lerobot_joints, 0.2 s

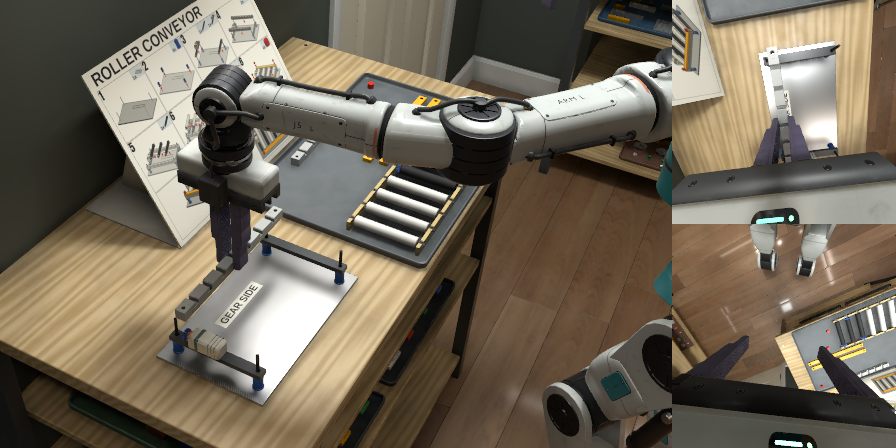R joints 116 4 -91 74 115 -97 72, 440 33 1103, 0 0 -100, 0 100 0, 128. L joints 96 88 -96 47 91 -90 80, 293 763 920, 0 0 -100, -85 -53 0, 15. Torso joints 353. Base. Camera -530 1118 1732, 65 -41 -64, -51 -86 4
{"right_j1.pos": 116.3, "right_j2.pos": 4.0, "right_j3.pos": -91.4, "right_j4.pos": 74.3, "right_j5.pos": 115.2, "right_j6.pos": -97.4, "right_j7.pos": 71.6, "right_grip.pos": 100, "left_j1.pos": 96.0, "left_j2.pos": 88.1, "left_j3.pos": -96.3, "left_j4.pos": 46.8, "left_j5.pos": 90.6, "left_j6.pos": -89.9, "left_j7.pos": 80.4, "left_grip.pos": 12, "t1.pos": 353.1, "forward.pos": 0.0, "left.pos": 0.0, "turn_left.pos": 0.0}

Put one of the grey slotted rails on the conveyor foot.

{"right_j1.pos": 116.2, "right_j2.pos": 4.0, "right_j3.pos": -91.4, "right_j4.pos": 74.2, "right_j5.pos": 115.2, "right_j6.pos": -97.4, "right_j7.pos": 71.6, "right_grip.pos": 100, "left_j1.pos": 94.6, "left_j2.pos": 85.0, "left_j3.pos": -96.9, "left_j4.pos": 41.7, "left_j5.pos": 92.2, "left_j6.pos": -88.8, "left_j7.pos": 78.4, "left_grip.pos": 0, "t1.pos": 353.1, "forward.pos": -0.3, "left.pos": 0.0, "turn_left.pos": 0.0}
